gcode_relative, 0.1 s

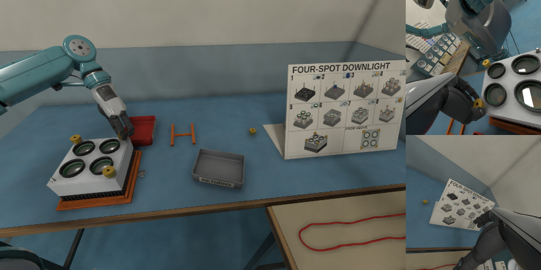R 538 -180 332, 0 0 -100, 100 -1 0, 96, tips 15 -12 123, 21 106 124, 4 106 125. L 424 422 118, 1 -1 -100, 23 97 -1, 17, tips 19 -29 124, 22 -65 126, 3 -58 125. Base. Camera 201 39 437, 67 35 -66, 46 -89 0

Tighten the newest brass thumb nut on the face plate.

T2 G91 G1 X0.0 Y0.0 Z0.0 A0.0 B0.0 C0.0 S19.8
T2 M100 (thumb) 0.0 1.7 0.2
T2 M100 (index) 0.5 -2.1 0.1
T2 M100 (middle) -0.2 -1.2 0.2
